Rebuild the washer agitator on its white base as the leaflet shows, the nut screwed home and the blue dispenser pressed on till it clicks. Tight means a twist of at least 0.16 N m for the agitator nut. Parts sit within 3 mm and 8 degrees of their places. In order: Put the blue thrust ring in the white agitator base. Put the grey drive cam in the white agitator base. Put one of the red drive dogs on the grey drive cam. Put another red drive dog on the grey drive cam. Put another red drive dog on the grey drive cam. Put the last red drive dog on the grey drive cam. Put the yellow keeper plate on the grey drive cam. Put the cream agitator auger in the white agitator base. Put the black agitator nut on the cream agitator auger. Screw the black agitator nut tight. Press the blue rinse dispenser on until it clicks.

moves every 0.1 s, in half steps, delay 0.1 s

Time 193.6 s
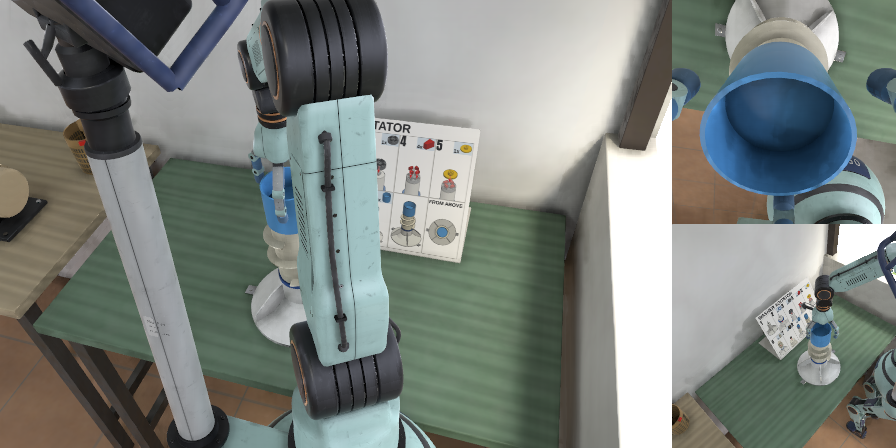C544 R472665443500600500581500441121t500432647i559534647m441534647e497563369

R500492500
R501480499
R502456493
R504428486
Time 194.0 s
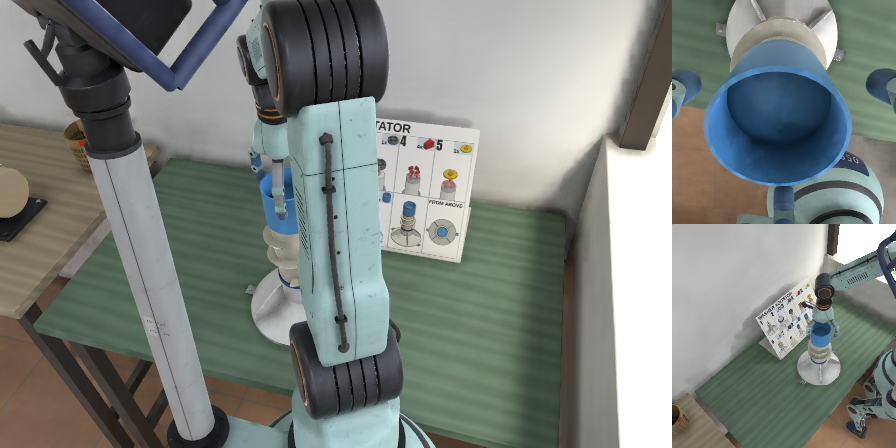C544 R472660442500600500581500441121t500432646i559534647m441534647e497563366

R509420462
R517436429
R523452409
R523462409
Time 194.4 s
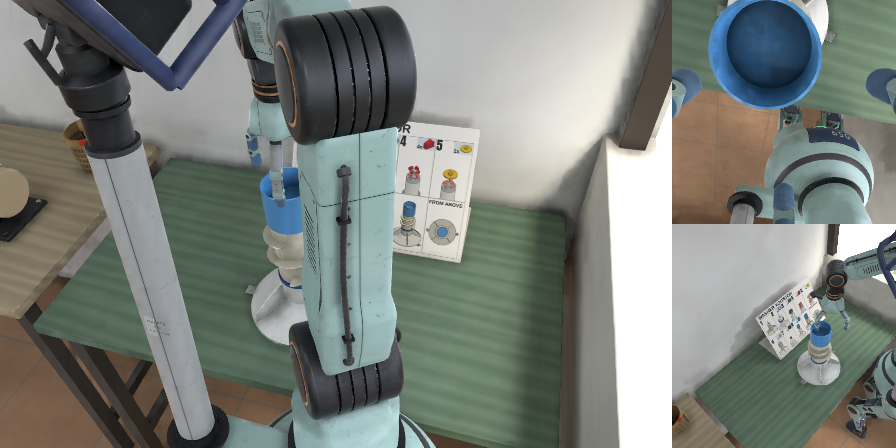C544 R476645429500600501581500441121t500432646i559534647m441534647e503561349

R521470425
R516480448
R509488471
R502496487
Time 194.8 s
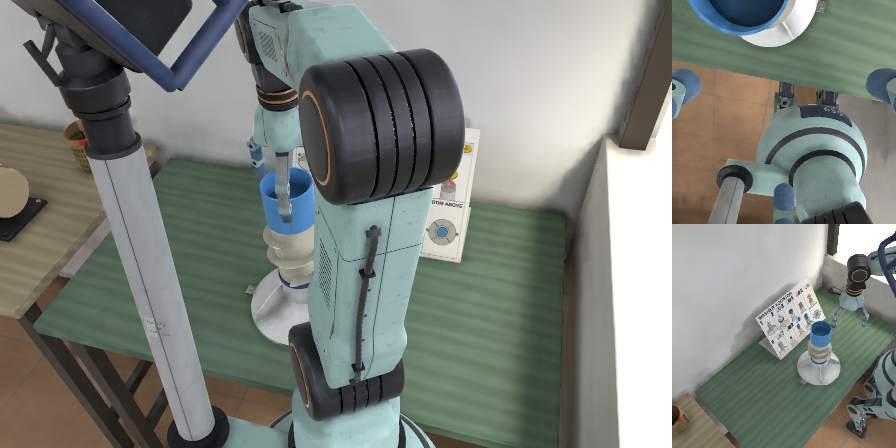C544 R479640416500600501581500441121t500432646i559534647m441534647e508562336

hold
hold
hold
hold
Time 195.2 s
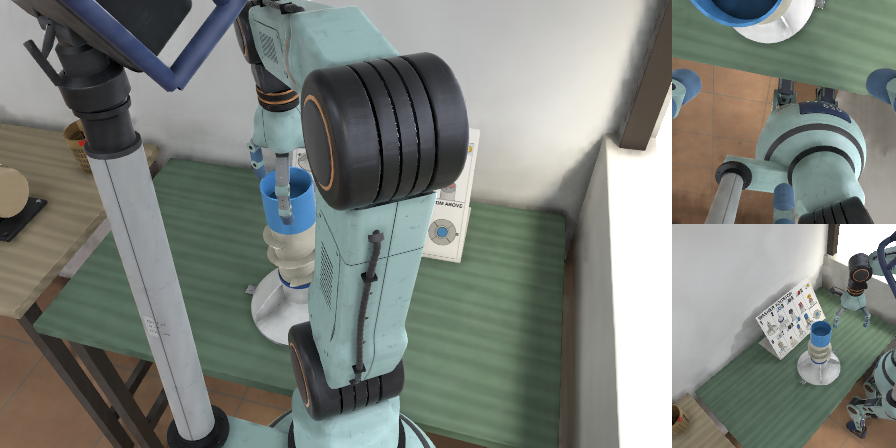C544 R479640416500600500581500441121t500432646i559534647m441534647e508562336

hold
hold
hold
hold
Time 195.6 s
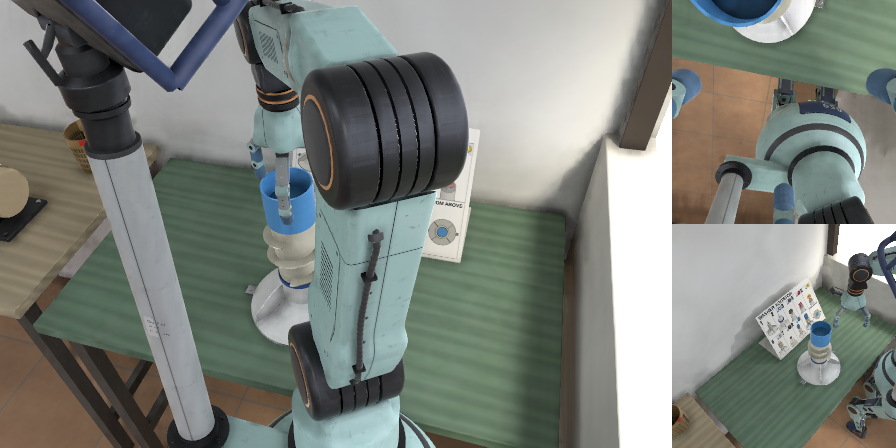C544 R479640416500600500581500441121t500432646i559534647m441534647e508562336

hold
hold
hold
hold
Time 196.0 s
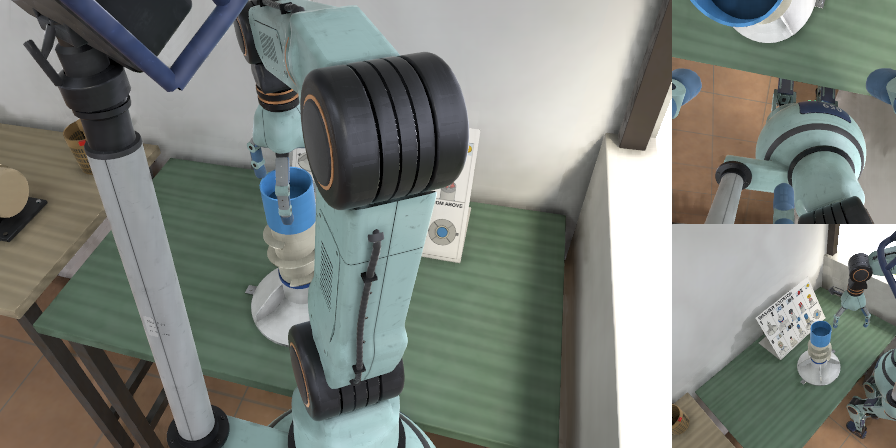C544 R479640416500600500581500441121t500432646i559534647m441534647e508562336

done
